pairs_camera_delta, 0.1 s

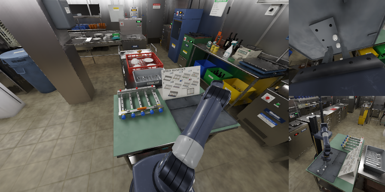R 607 59 866, 33 63 70, -21 -68 71, 28. Base. Camera 722, 0 -72 -69

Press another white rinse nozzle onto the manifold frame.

position x=+1 y=+6 z=+5 rotation rx=+0.1 ry=+0.3 rz=-0.2 | base forward=+0 left=+0 turn_left=+0.0
